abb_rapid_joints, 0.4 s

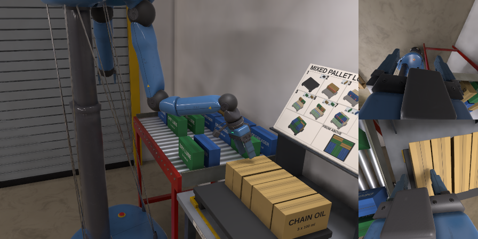R joints 63 6 97 8 -81 -52, 320 -625 138, 29 -27 -92, -22 -95 21, 61. L joints 69 21 89 0 -109 1, 252 658 184, 0 0 -100, 94 -34 0, 94. Torso joints 819. Base. Camera -542 -1395 687, 53 77 -34, 83 -56 1
T_ROB_R: MoveAbsJ [63.4,5.8,97.4,8.0,-81.4,-52.0], vmax, fine, tool0;
T_ROB_R: g_MoveTo 60.8;
T_ROB_L: MoveAbsJ [68.8,20.7,88.8,-0.1,-109.4,1.3], vmax, fine, tool0;
T_ROB_L: g_MoveTo 94.0;
Set_torso [819.0];
Set_base [0.0,0.0,0.0];

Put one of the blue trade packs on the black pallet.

T_ROB_R: MoveAbsJ [63.4,6.3,99.9,8.0,-84.3,-51.6], vmax, fine, tool0;
T_ROB_L: MoveAbsJ [68.8,20.6,88.8,-0.1,-109.4,1.3], vmax, fine, tool0;
Set_base [0.1,0.0,0.0];
